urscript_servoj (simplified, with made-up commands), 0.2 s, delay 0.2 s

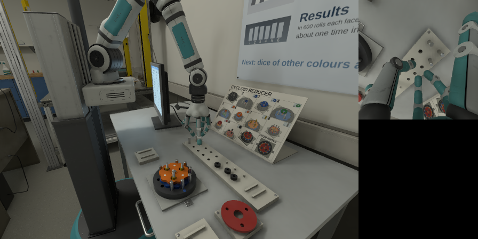R joints 29 33 125 -1 23 -27, 423 -204 99, 0 -1 -100, 100 -1 0, 26, tips 0 -21 147, 111 -36 131, 12 17 147, -12 17 147, -109 -35 133. Torso joints 671. Base. Camera 162 -835 436, 25 90 -37, 96 -28 -3
servoj([0.5083, 0.5717, 2.1732, -0.0219, 0.3966, -0.4769])
rq_move(213)
set_thumb([0.000, -0.021, 0.147])
set_index([0.111, -0.036, 0.131])
set_middle([0.012, 0.017, 0.147])
set_ring([-0.012, 0.017, 0.147])
set_little([-0.109, -0.035, 0.133])
set_torso([0.671])
set_base([0.000, 0.000, 0.0000])

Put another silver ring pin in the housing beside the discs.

servoj([0.4275, 0.6607, 2.1113, 0.0056, 0.3679, -0.1892])
set_thumb([0.000, -0.021, 0.146])
set_index([0.113, -0.037, 0.129])
set_middle([0.013, 0.017, 0.147])
set_ring([-0.013, 0.018, 0.147])
set_little([-0.112, -0.036, 0.129])
set_base([0.000, 0.000, 0.0002])
